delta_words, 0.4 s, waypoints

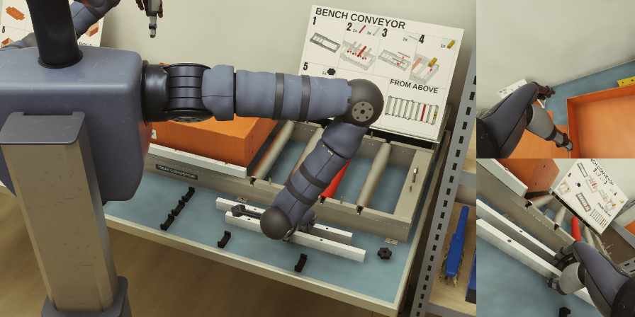R 109 1107 1107, 9 98 20, 39 -22 89, 24, tips 15 28 125, 21 66 125, 4 67 125, -12 67 122, -28 69 109. L -236 758 1552, 0 100 0, -3 0 -100, 96, tips 15 12 123, 21 -106 124, 4 -106 125, -13 -107 122, -28 -104 102. Base. Camera 1132, -1 62 79, 100 2 0

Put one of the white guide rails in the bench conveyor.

R down 1 tipaway 0 close 12t500505500i500494500m500494500r500492500l500490500 L right 0 B500500500
